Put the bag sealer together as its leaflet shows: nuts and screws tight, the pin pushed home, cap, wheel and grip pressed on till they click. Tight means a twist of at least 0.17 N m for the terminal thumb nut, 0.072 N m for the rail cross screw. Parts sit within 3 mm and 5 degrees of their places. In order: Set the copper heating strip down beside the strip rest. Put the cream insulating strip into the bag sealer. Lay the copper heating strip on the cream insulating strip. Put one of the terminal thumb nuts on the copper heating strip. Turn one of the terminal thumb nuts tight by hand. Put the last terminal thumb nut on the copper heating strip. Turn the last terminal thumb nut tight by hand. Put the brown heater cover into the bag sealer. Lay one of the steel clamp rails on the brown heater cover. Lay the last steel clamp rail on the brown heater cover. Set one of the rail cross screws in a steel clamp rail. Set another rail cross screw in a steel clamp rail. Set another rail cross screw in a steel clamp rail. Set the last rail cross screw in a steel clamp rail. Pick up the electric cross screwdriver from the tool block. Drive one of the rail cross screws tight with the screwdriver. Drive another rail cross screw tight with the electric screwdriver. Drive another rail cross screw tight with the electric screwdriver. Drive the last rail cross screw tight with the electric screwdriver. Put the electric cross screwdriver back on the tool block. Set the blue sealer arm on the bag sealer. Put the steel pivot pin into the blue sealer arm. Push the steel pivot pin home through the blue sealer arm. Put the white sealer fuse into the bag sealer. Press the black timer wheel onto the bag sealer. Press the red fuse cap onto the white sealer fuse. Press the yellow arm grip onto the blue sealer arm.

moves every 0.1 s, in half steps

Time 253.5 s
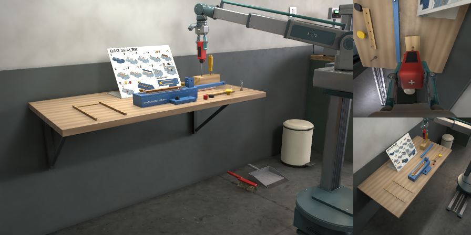C516 R541538783501600498433502574041e559486770

R502542499
R502554499
R502560499
R500558500
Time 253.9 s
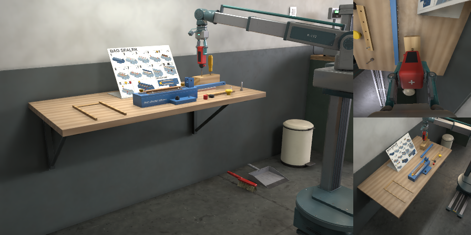C516 R541547783501600498433502574041e560493770

R498544501
R498528501
R498514501
hold
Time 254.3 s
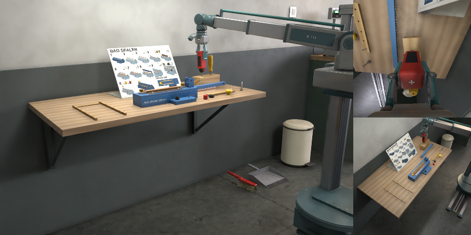C516 R540553783501600498433502574041e559498770

hold
hold
R500500500500500500518
hold
hold
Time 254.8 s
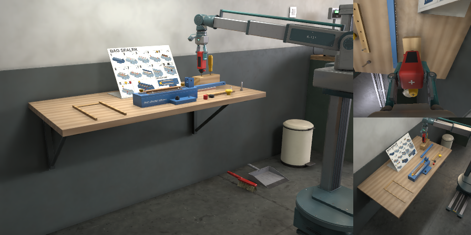C516 R540553783501600498433502574042e559499770

hold
hold
hold
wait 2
R500472500
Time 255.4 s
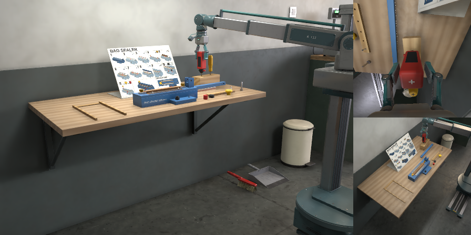C516 R540553783501600498433502574059e559499770

R501444497
R507410489
R521396476500502500484
R548412449500504500500
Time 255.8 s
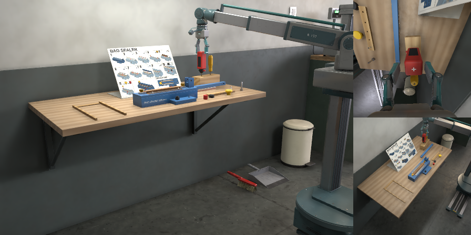C516 R541542781501600498433502574059e560489769

R575444423502506499500
R583494405502508499500
R574540404502510499500
R544584425501510502500
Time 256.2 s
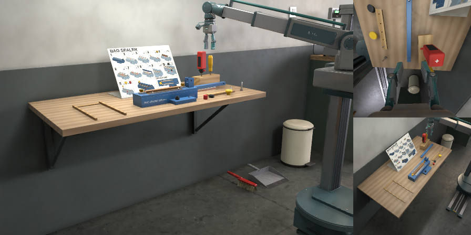C516 R553537768501600499436501577043e572485755

R511616452501510502500
R483634476500508500500
R470642494500506500500
R473646501
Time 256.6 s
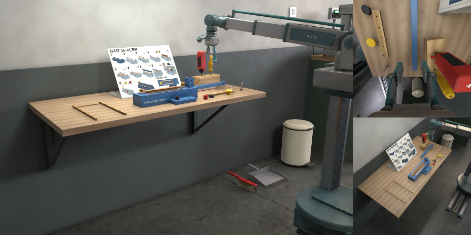C516 R553557762500600499440501580043e573502750

R482644504
R492626501
R496602499
R500570500
